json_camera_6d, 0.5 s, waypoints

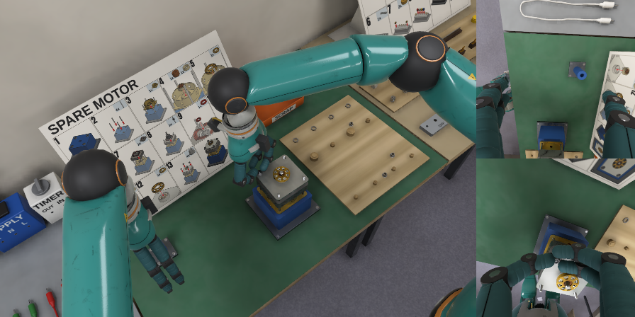R 38 26 767, 21 56 80, 51 -76 40, 0, tips 0 -10 129, 12 4 129, -12 10 132. L -149 155 652, 11 56 82, -56 -65 52, 126, tips 0 76 146, 12 -74 147, -12 -74 147. Base. Camera 778, -11 -56 -82
{"right": {"position": [0.038, 0.026, 0.767], "rotation": [-0.834, -0.326, 0.446, 0.510, -0.763, 0.396], "gripper": 0.000, "thumb": [0.000, -0.010, 0.129], "index": [0.012, 0.004, 0.129], "middle": [-0.012, 0.010, 0.132]}, "left": {"position": [-0.149, 0.155, 0.652], "rotation": [-0.819, 0.520, -0.242, -0.563, -0.645, 0.517], "gripper": 0.126, "thumb": [0.000, 0.076, 0.146], "index": [0.012, -0.074, 0.147], "middle": [-0.012, -0.074, 0.147]}, "base": [0.000, 0.000, 0.000]}

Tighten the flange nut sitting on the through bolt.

{"right": {"position": [0.038, 0.033, 0.763], "rotation": [-0.807, 0.563, -0.180, -0.552, -0.607, 0.572], "gripper": 0.008, "thumb": [0.000, -0.013, 0.129], "index": [0.012, 0.011, 0.130], "middle": [-0.012, 0.013, 0.132]}, "left": {"position": [-0.149, 0.155, 0.652], "rotation": [-0.819, 0.520, -0.242, -0.563, -0.645, 0.517], "gripper": 0.126, "thumb": [0.000, 0.076, 0.146], "index": [0.012, -0.074, 0.147], "middle": [-0.012, -0.074, 0.147]}, "base": [0.000, 0.000, 0.000]}
